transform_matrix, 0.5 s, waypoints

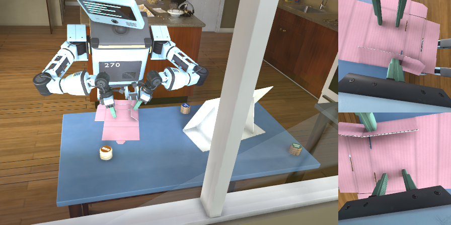R 435 -72 16, 0 26 -97, 100 0 0, 40. L 413 51 31, -7 -46 -88, -99 15 0, 0. Base. Camera 1790 -167 882, -81 25 -53, 24 97 8
right matrix: 0.000 1.000 0.003 0.435 0.966 -0.001 0.260 -0.072 0.260 0.003 -0.966 0.016; gripper: 0.040
left matrix: -0.132 -0.989 -0.068 0.413 -0.873 0.149 -0.464 0.051 0.469 -0.002 -0.883 0.031; gripper: 0.000
base: 0.000 0.000 0.000

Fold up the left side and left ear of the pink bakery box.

right matrix: 0.006 1.000 -0.002 0.433 0.965 -0.005 0.260 -0.071 0.260 -0.003 -0.966 0.010
left matrix: -0.132 -0.989 -0.067 0.410 -0.874 0.148 -0.464 0.078 0.468 -0.002 -0.884 0.046
